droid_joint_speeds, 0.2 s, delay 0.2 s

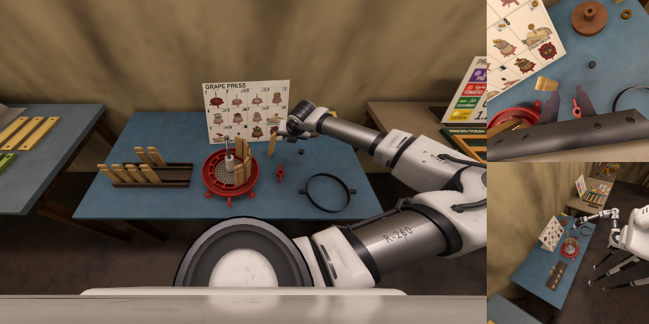R joints 80 103 -101 118 -108 57 59, 739 -192 945, 46 -10 -88, -24 -97 -1, 32. Torso joints 681. Base. Head 0 54. Camera 242 0 1463, 58 0 -81, 0 -100 0

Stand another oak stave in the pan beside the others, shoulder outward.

[-0.63, -0.13, 0.00, -0.94, 0.75, 0.59, 0.26, 0.71, 0.000, 0.000, 0.000, 0.00, 0.00, 0.00]
